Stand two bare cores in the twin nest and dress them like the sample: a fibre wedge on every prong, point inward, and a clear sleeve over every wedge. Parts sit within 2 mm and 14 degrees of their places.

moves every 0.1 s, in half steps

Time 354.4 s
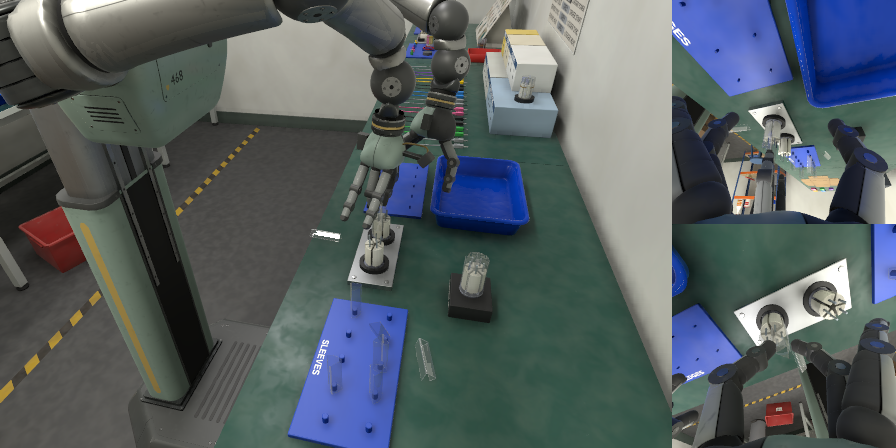C536 R519617429493599493446490416015t500482645i523594637m500515646r477596635e493512376 L545617455478593470580500440105t500562645i523398629m500439647r477398629e518528533

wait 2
Ri500504497m500499500r500502498
Rt500501500i500501499r500501499
Rt500499500i500500501m500501500r500501500
Ri500499501
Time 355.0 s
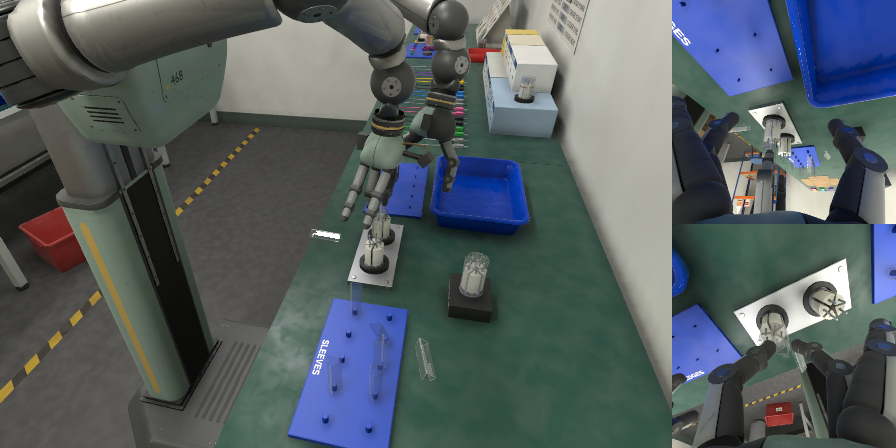C536 R519617429493599493446490416016t500482645i523595636m500516647r477594636e493512376 L545617455478593470580500440105t500562645i523398629m500439647r477398629e518528533

Rt500498500i500499501m500501500
Rm500501500r500501500
Rt500497500m500503500r500501500
Ri500504497r500503498
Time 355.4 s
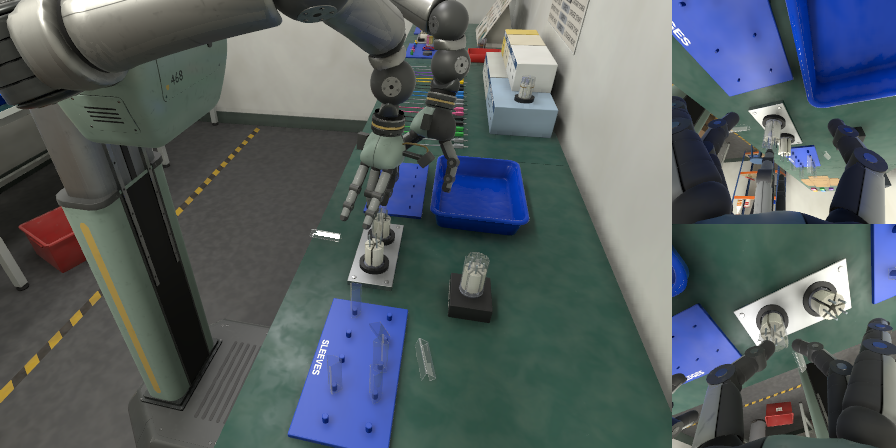C536 R519617429493599493446490416019t500480645i523594637m500517647r477596635e493512376 L545617455478593470580500440105t500562645i523398629m500439647r477398629e518528533

Ri500506495m500503500r500504496
Rr500505495
Ri500504496
Ri500504497
Rr500507494
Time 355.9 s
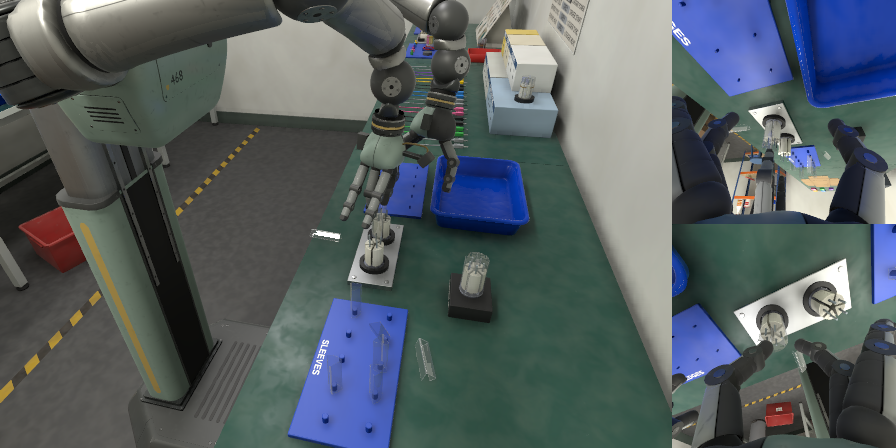C536 R519617429493599493446490416024t500478645i523597634m500520647r477597634e493512376 L545617455478593470580500440105t500562645i523398629m500439647r477398629e518528533

hold
Ri500504496r500504496
Ri500504496r500502498
R498494498
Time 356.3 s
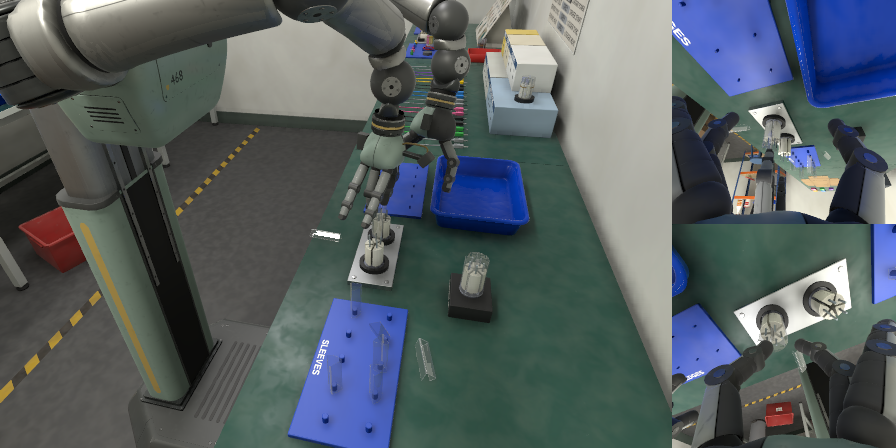C536 R519617429493599493446490416024t500478645i523599633m500520647r477602630e493512376 L545617455478593470580500440105t500562645i523398629m500439647r477398629e518528533

R496490498
R496484498
R496480498
R496478498
